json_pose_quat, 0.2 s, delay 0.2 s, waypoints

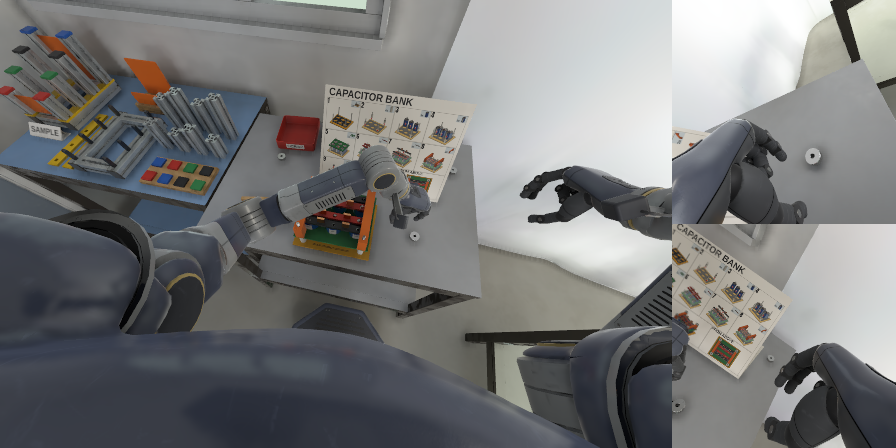R 402 -321 282, 13 16 -98, 98 10 15, 35, tips 15 22 124, 24 71 126, 7 71 125, -10 41 65, -22 39 59. L 421 -116 111, 0 2 -100, -34 94 2, 33, tips 15 -13 125, 15 -79 126, 6 -44 75, -10 -40 66, -22 -39 60. Base. Head 12 63. Camera 95 11 660, 44 9 -89, 21 -98 0
{"right": {"position": [0.402, -0.321, 0.282], "rotation": [0.006, -0.663, -0.742, -0.104], "gripper": 0.035, "thumb": [0.015, 0.022, 0.124], "index": [0.024, 0.071, 0.126], "middle": [0.007, 0.071, 0.125], "ring": [-0.010, 0.041, 0.065], "little": [-0.022, 0.039, 0.059]}, "left": {"position": [0.421, -0.116, 0.111], "rotation": [0.001, 0.175, -0.984, -0.009], "gripper": 0.033, "thumb": [0.015, -0.013, 0.125], "index": [0.015, -0.079, 0.126], "middle": [0.006, -0.044, 0.075], "ring": [-0.010, -0.040, 0.066], "little": [-0.022, -0.039, 0.060]}, "base": [0.000, 0.000, 0.000], "head": [0.208, 1.101]}

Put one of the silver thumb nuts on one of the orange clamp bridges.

{"right": {"position": [0.401, -0.320, 0.282], "index": [0.024, 0.072, 0.125]}, "left": {"position": [0.423, -0.167, 0.052], "rotation": [0.000, 0.272, -0.962, -0.002], "gripper": 0.025, "thumb": [0.015, -0.021, 0.124], "index": [0.015, -0.069, 0.125], "middle": [0.006, -0.044, 0.073], "ring": [-0.010, -0.040, 0.065], "little": [-0.021, -0.039, 0.060]}, "base": [0.000, 0.000, -0.001], "head": [0.206, 1.100]}
